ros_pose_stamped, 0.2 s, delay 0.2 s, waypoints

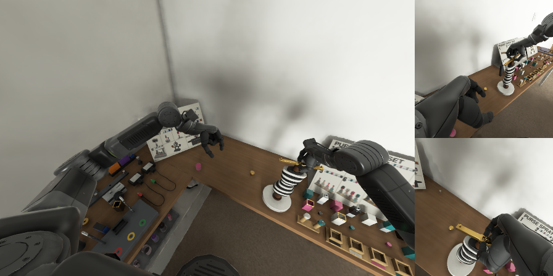R 496 -241 1045, 2 20 -98, 99 -12 0, 4, tips 18 33 106, 18 59 107, 6 45 63, -10 43 56, -22 42 51. L 434 83 1106, -28 -47 -84, -86 52 0, 23, tips 15 -21 125, 15 -73 126, 6 -43 74, -10 -40 66, -21 -39 60. Base. Head 15 42. Camera 73 22 1496, 72 20 -66, 26 -97 0
right_pose: {position: {x: 0.4964, y: -0.2411, z: 1.0453}, orientation: {x: -0.746, y: -0.658, z: -0.076, w: 0.068}}
right_gripper: {position: 0.0038}
right_thumb: {thumb_x: 0.0181, thumb_y: 0.0333, thumb_z: 0.1059}
right_index: {index_x: 0.0182, index_y: 0.0593, index_z: 0.1071}
right_middle: {middle_x: 0.0065, middle_y: 0.0450, middle_z: 0.0627}
right_ring: {ring_x: -0.0103, ring_y: 0.0430, ring_z: 0.0558}
right_little: {little_x: -0.0218, little_y: 0.0416, little_z: 0.0510}
left_pose: {position: {x: 0.4340, y: 0.0835, z: 1.1064}, orientation: {x: 0.471, y: -0.835, z: 0.140, w: 0.247}}
left_gripper: {position: 0.0226}
left_thumb: {thumb_x: 0.0153, thumb_y: -0.0206, thumb_z: 0.1248}
left_index: {index_x: 0.0150, index_y: -0.0730, index_z: 0.1256}
left_middle: {middle_x: 0.0064, middle_y: -0.0433, middle_z: 0.0742}
left_ring: {ring_x: -0.0100, ring_y: -0.0403, ring_z: 0.0660}
left_little: {little_x: -0.0210, little_y: -0.0388, little_z: 0.0596}
base: {forward: 0.0000, left: 0.0000, turn_left: 0.000}
head: {pan: 0.264, tilt: 0.724}

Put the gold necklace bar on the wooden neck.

right_pose: {position: {x: 0.4965, y: -0.2413, z: 1.0433}, orientation: {x: -0.747, y: -0.658, z: -0.069, w: 0.063}}
right_gripper: {position: 0.0000}
right_thumb: {thumb_x: 0.0182, thumb_y: 0.0423, thumb_z: 0.1029}
right_index: {index_x: 0.0211, index_y: 0.0475, index_z: 0.0999}
right_middle: {middle_x: 0.0065, middle_y: 0.0450, middle_z: 0.0626}
right_ring: {ring_x: -0.0101, ring_y: 0.0424, ring_z: 0.0559}
right_little: {little_x: -0.0211, little_y: 0.0407, little_z: 0.0518}
left_pose: {position: {x: 0.4342, y: 0.0832, z: 1.1062}, orientation: {x: 0.471, y: -0.835, z: 0.140, w: 0.248}}
left_gripper: {position: 0.0233}
left_thumb: {thumb_x: 0.0154, thumb_y: -0.0201, thumb_z: 0.1248}
left_index: {index_x: 0.0150, index_y: -0.0724, index_z: 0.1256}
left_middle: {middle_x: 0.0064, middle_y: -0.0434, middle_z: 0.0745}
left_ring: {ring_x: -0.0100, ring_y: -0.0402, ring_z: 0.0656}
left_little: {little_x: -0.0207, little_y: -0.0387, little_z: 0.0597}
base: {forward: -0.0001, left: 0.0000, turn_left: 0.000}
head: {pan: 0.266, tilt: 0.724}
